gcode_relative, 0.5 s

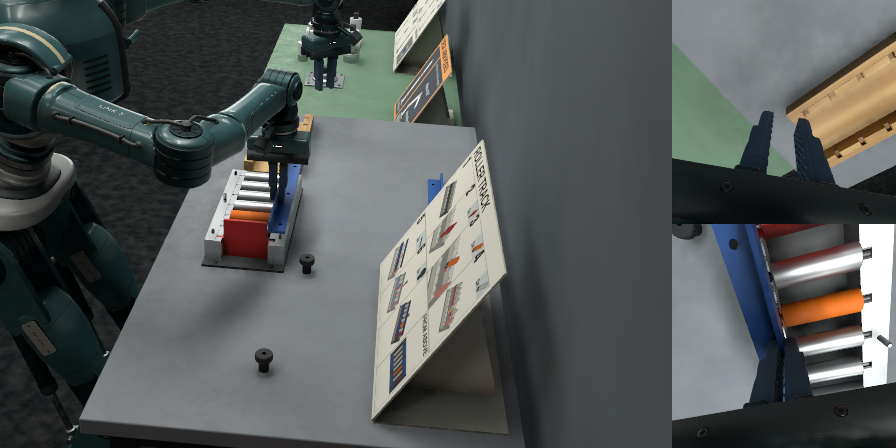R 449 -43 89, 0 0 -100, -100 -1 0, 4. L 487 487 112, 0 0 -100, -76 -64 0, 22. Base. Camera 634 -1520 858, -4 87 -49, 100 8 5

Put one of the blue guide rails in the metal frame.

T1 G91 G1 X0.9 Y0.4 Z-6.9 A0.0 B0.0 C0.0 S0.0
